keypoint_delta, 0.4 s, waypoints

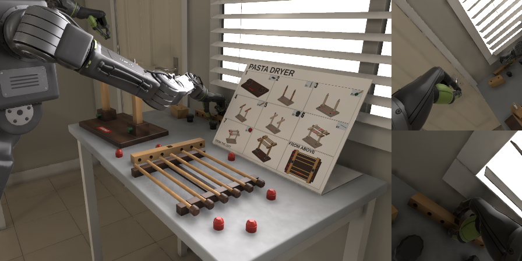R 85 378 1274, 22 96 18, 76 -29 59, 32, tips 15 23 125, 24 70 126, 7 71 126, -10 40 66, -21 39 60. L -360 64 1349, 36 91 21, -79 42 -45, 0, tips 14 -44 124, 17 -53 126, 6 -45 63, -10 -43 56, -22 -42 51. Base. Camera 401, 0 33 95, 100 0 0

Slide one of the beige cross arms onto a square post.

R500502500518494514483507486t502525492i499488497m499487495r500500496l501500497 L500500500t503478490i504522489m500500500r500500500l501501500 B500500500
